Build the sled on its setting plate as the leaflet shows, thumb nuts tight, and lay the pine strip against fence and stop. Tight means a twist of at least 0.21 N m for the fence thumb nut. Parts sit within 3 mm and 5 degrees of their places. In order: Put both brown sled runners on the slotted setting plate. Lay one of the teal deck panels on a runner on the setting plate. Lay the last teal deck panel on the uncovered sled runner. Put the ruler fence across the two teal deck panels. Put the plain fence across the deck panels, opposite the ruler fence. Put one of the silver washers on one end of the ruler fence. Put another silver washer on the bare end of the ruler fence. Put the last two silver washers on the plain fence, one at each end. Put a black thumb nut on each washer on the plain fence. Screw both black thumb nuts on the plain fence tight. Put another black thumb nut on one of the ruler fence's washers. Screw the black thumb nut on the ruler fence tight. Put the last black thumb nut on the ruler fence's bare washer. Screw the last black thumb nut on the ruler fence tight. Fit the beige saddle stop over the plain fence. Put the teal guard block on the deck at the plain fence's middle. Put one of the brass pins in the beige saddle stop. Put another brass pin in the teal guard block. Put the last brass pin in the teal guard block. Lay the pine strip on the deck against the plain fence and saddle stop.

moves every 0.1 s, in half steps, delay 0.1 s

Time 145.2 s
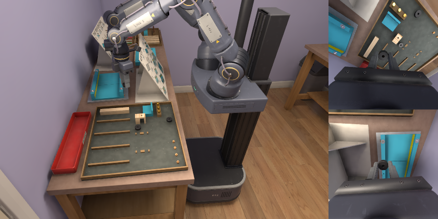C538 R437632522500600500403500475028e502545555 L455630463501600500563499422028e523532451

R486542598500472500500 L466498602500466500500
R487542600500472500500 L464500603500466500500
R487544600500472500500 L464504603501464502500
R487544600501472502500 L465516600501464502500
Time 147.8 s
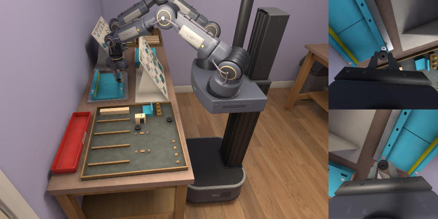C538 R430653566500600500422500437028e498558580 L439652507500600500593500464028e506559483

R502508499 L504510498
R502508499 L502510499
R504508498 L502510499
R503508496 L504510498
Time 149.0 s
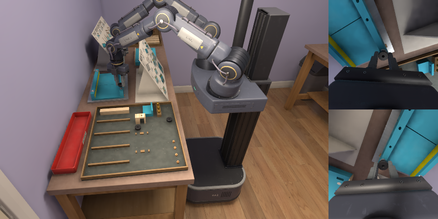C538 R430660566499600500422500437028e497561580 L439659507500600500593500464028e504562483

R504510498 L502510499
R502508499 L502510499
R502508499 L501508497
R502498499 L502498499
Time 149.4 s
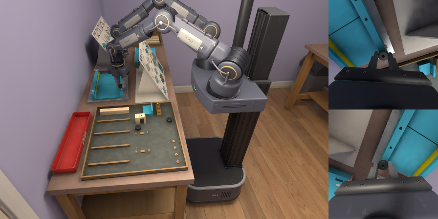C538 R430661566500600500422500437028e496562580 L439661507500600500593500464028e504564484

hold
hold
hold
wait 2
R502498499500546500500 L503498496500542500500
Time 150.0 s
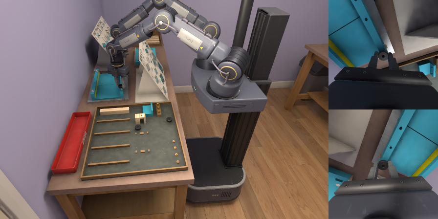C538 R430661566500600500422500437028e496562580 L439661507501600500593499464028e504564484

R502498499498592501500 L503498496500584500500
R501498497501608502500 L503498496500596500500
R501498497500610500500 L502498499500598500500
R501498497500612500500 L502498499500600500500
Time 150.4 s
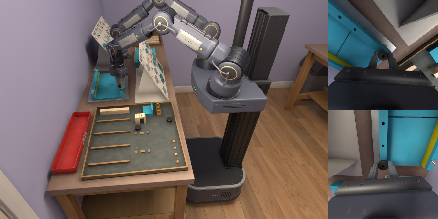C538 R430661566500600500401500485028e496560577 L439661507501600500566499425028e503563481

R502498499501608502500 L502498499501598502500
R504498498501610502500 L501498497501600502500
R504498498498608501500 L501498497500598500500
R502498499498610501500 L502498499500600500500
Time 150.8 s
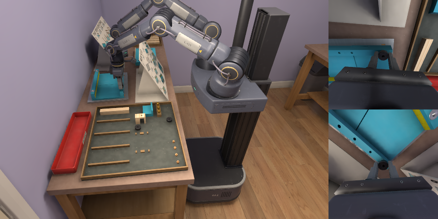C538 R430661566500600501422499563028e495558571 L439661507500600500498500400028e501564476

R501498497501608502500 L504498498501598502500
R501498497501610502500 L504498498500600500500
R501498497499610503500 L501498497500598500500
R502498499499610503500 L502498499500598500500
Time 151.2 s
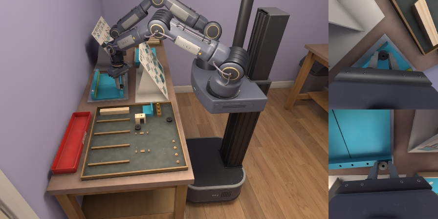C538 R430661566500600501494499600028e495557564 L439661507500600500430500429028e499565471

R502498499499610503500 L502498499500600500500
R502498499499610503500 L502498499500598500500
R502498499498608501500 L503498496502598499500
R501498497498610501500 L503498496502600499500
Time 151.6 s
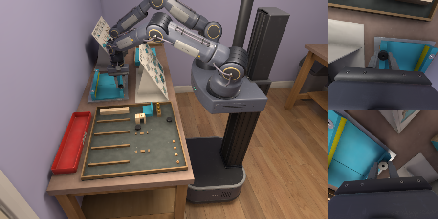C538 R430661566499600500569500573028e494557558 L439661507500600499400500494028e497567467

R501498497499608503500 L504500498500598500500
R501500497499608503500 L502500499500598500500
R502500499499610503500 L502498499500598500500
R502500499499608503500 L504498498500596500500
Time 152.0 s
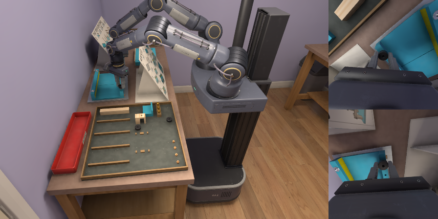C538 R430661566500600500600500498028e493558551 L439661507500600500423500564028e496569463

R502500499499608503500 L504498498500598500500
R502500499499608503500 L504500498500598500500
R502500499500606500514 L502500499500594500514
R502498499500564500509 L502498499500558500509
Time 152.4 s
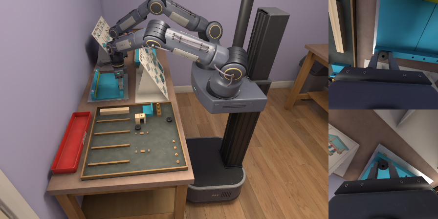C538 R430661566499600500566500425028e493560545 L439661507500600500487500599028e495571460

hold
hold
R502498499
L502498499500500500500
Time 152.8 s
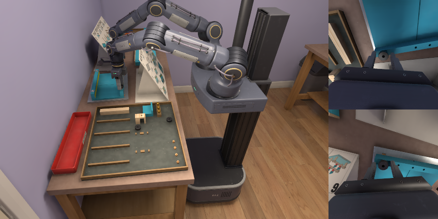C538 R430662566500600500543500410038e493561542 L439661507500600500512500599040e494572459

hold
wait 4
R503498501 L503500501
hold
hold
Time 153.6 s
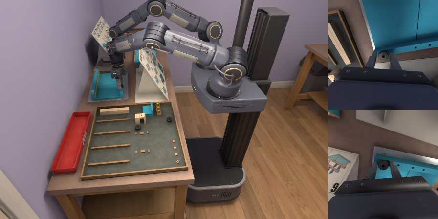C538 R430662566499600500543500410037e493561542 L439661507500600500512500599037e494572459

hold
R502498499500456500500 L504498498500454500500
R502498499500410500500 L504498498500408500500
R503498501500392500500 L502498499500392500500
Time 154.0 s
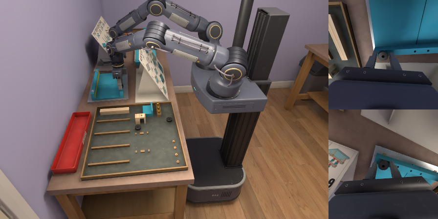C538 R430662566500600500563500422037e493560544 L439662507500600500489500599037e494572460

R502498499503392501500 L502498499500392500500
R502498499503390501500 L502498499500390500500
R504498498500390500500 L504498498500390500500
R502498499500390500500 L504498498500390500500
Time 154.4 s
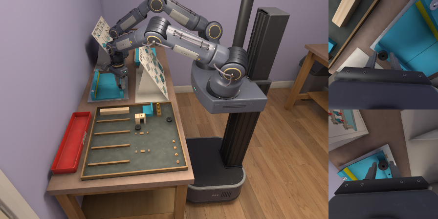C538 R430662566499600501600501492037e493558550 L439662507500600500420500560037e496569463

R502498499500390500500 L502498499500390500500
R502498499502390499500e499502525 L502498499500390500500
R502498499502390499500 L502498499500390500500
R503498496500388500500 L502498499500390500500
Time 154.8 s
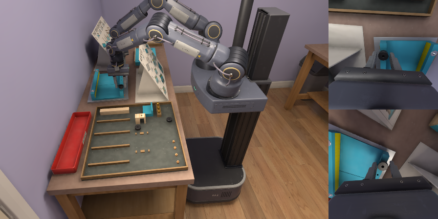C538 R430662566499600501574500568037e494557557 L439662507500600500402500482037e497567467

R504498500500390500500 L502498499500390500500
R502498499502390499500 L504498498500390500500
R501498497502392499500 L503498496500392500500
R502498499500392500500 L502498499500390500500
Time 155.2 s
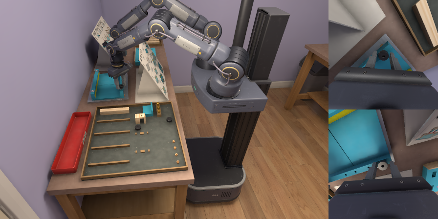C538 R430662566499600501500499600037e494557564 L440661507500600500446500416037e499565472

R504498498500392500500 L502498499500390500500
R504498498500390500500 L504498498500390500500
R502498499500392500500 L504498498500392500500
R502498499503392501500 L502500499500392500500
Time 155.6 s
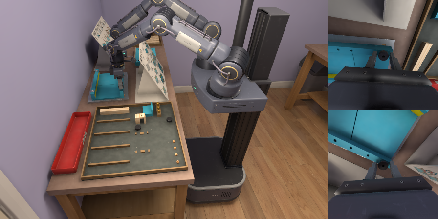C538 R430662566500600500427500568037e495558570 L440661507500600500525500403037e501563478

R502498499503390501500 L502500499500390500500
R503498496500390500500 L503498496500390500500
R504498498500392500500 L504498498500392500500
R502498499500390500500 L502498499500390500500
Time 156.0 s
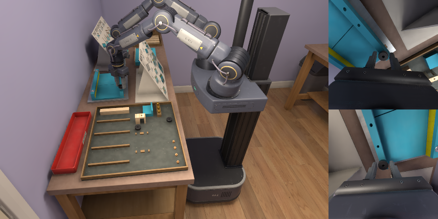C538 R430662566499600500400499494037e496560576 L439661507500600500588500452037e504563483

R502498499502388499500 L502498499500390500500
R502498499502390499500 L501498497500390500500
R503498496500390500500 L503500496500390500500
R503498496500390500500 L504498498500390500500
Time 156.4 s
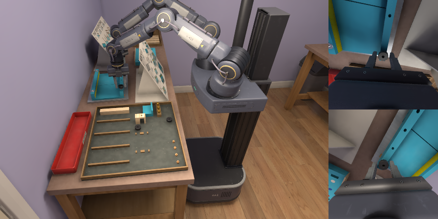C538 R430662566500600501437500422037e496563581 L439661507501600500595499532037e505564488

R504498498501398502500 L504498498498398501500
R502498499501438502500 L502498499498438501500
R502498499500478500500 L502500499501478502500
hold
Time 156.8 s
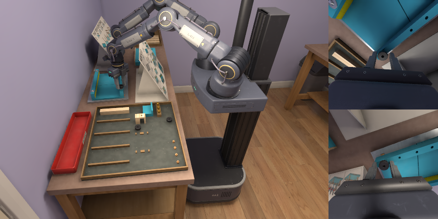C538 R430662566499600501492500400037e497565585 L439661507500600499561500580037e507566493

R501498497500500500483 L503498496500500500483
hold
hold
R504498498
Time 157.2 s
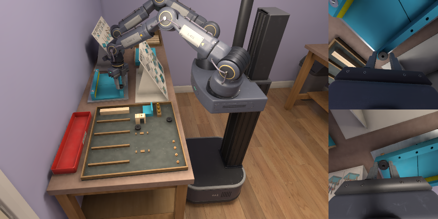C538 R430662566499600500492500400029e496565585 L440661507500600500560500580037e507565493

hold
L502498499
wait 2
R504498498500546500500 L502498499500546500500
R504498498500592500500 L502498499500592500500
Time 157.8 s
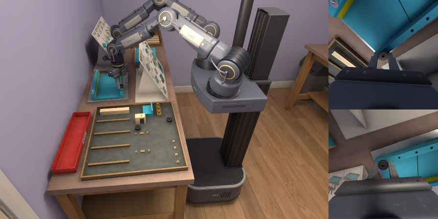C538 R430662566499600500488500401028e497565585 L439661507500600499564500577028e507566493

R501498497498608501500 L502498499503606501500
R501498497498610501500 L501498497503610501500
R501498497499610503500 L502498499500610500500
R501498497501608502500 L502498499500608500500
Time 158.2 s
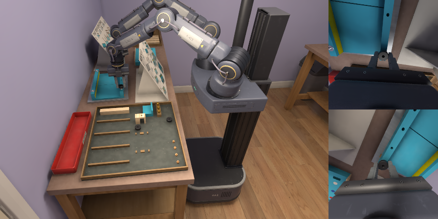C538 R430662566500600500420500440028e496563581 L439662507500600500600500508028e505564488

R501498497499610503500 L502498499501610502500
R501498497499610503500 L504498498503610501500
R502498499499612503500 L502498499502612499500
R502498499499610503500 L502498499500610500500
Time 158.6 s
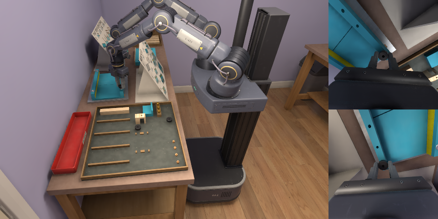C538 R430662566500600500402500518028e495560576 L439662507500600500574500432028e503564482

R502498499501610502500 L502498499501610502500
R502498499501610502500 L504500498502610499500
R500498500501610502500 L502498499502610499500
R502498499501608502500 L502498499500608500500
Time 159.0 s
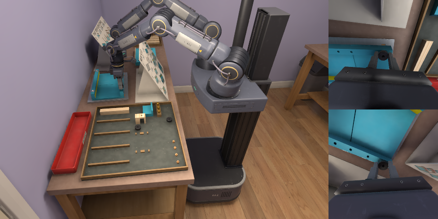C538 R430662566500600500446500584028e495558570 L439662507500600500500500400028e501564477

R502498499501608502500 L502500499500608500500
R502498499498612501500 L504500498502612499500
R502498499498610501500 L504500498502610499500
R502498499501610502500 L504500498502610499500
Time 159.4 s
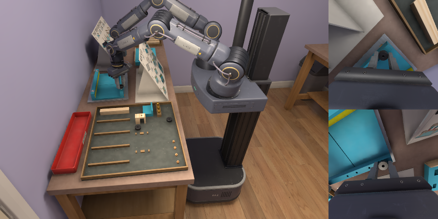C538 R430662566500600500525501597028e494557564 L439662507500600500427500432028e499565472

R502498499501610502500 L504500498500610500500
R502498499500610500500 L504500498500610500500
R502498499500610500500 L502500499499610498500
R502498499501608502500 L502500499500608500500
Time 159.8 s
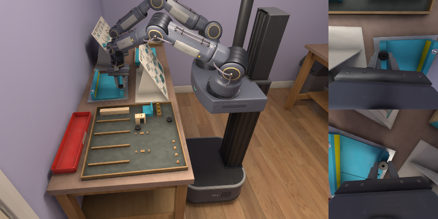C538 R430662566500600500588500547028e494557557 L439662507500600500400500508028e497567467

R502498499501608502500e496510460 L504500498502608499500
R502498499500610500500 L504500498502610499500
R502498499501610502500 L502500499500610500500
R502498499501608502500 L502500499500608500500
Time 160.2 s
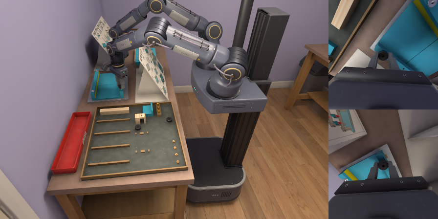C538 R430662566500600500594500467028e493559549 L439662507500600500438500578028e496569463

R503498501501608502500 L502500499500608500500
R502498499499602503514 L502500499500602500514
R502498499501566502509 L502500499500566500509
hold
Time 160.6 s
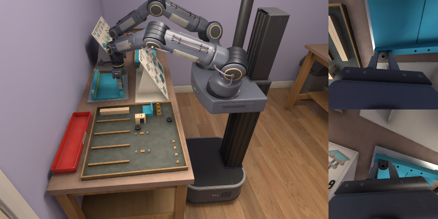C538 R430662566500600500546500411028e493561543 L439662507500600500508500600028e494572460

L502500499500504500500
L502498499
R502498499
hold
hold
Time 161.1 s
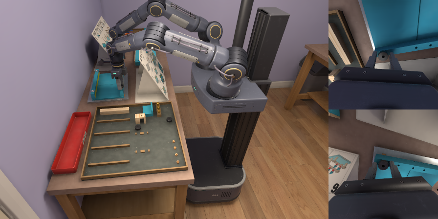C538 R430662566499600501543501410037e493561542 L439662507500600499512500599037e494573459

R502498499500456500500 L504498498500454500500
R502498499500410500500 L504498498500408500500
R503498501500392500500 L502498499500392500500
R504498500500392500500 L503498501500392500500
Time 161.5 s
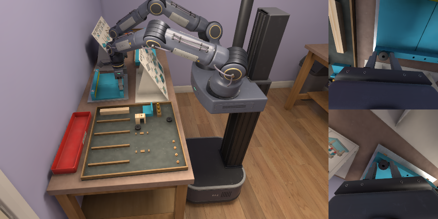C538 R430662566499600500577501436037e493560545 L439662507501600500469500595037e495571461

R502498499500392500500 L502498499500392500500
R502498499502392499500 L502498499500392500500
R502498499502390499500 L502498499500390500500
R502498499500390500500 L504498498498390501500
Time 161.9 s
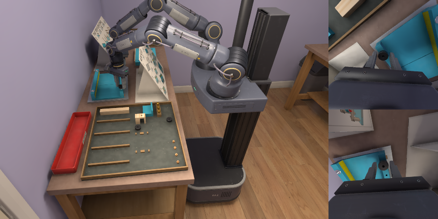C538 R430662566500600501599500513037e493558552 L439662507501600500409501542037e496569465

R502498499500392500500 L504498498498392501500
R504498498500392500500 L502498499500392500500
R504498498500390500500 L502498499500390500500
R502498499502388499500 L502500499500388500500
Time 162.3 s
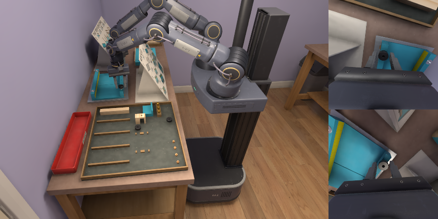C538 R430662566499600500559500581037e494557559 L439662507500600500407500463037e498566469

R502498499502388499500 L502498499500388500500e505498515
R502498499500392500500 L504498498500392500500
R502498499500392500500 L504498498500392500500
R504498498500392500500 L504498498500392500500
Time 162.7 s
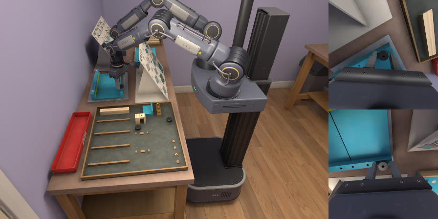C538 R430662566500600500479500598037e494558566 L439662507501600500465500406037e499565473

R504498498501392502500 L502498499500392500500
R504498498501392502500 L501500497500392500500
R501498497502392499500 L502500499500390500500
R502498499502390499500 L504498498500388500500
